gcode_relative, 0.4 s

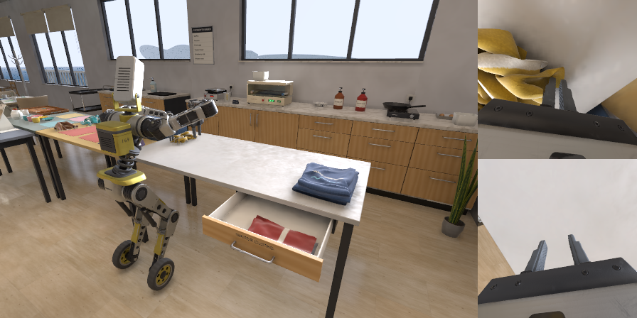R 389 -209 985, 9 2 -100, 100 1 9, 42. L 562 214 834, 0 -1 -100, -45 89 -1, 9. Base. Camera -861 -1248 1448, 81 46 -37, 50 -87 1

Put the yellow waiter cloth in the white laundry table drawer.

T2 G91 G1 X0.1 Y-0.2 Z-1.0 A0.0 B0.1 C0.0 S5.7
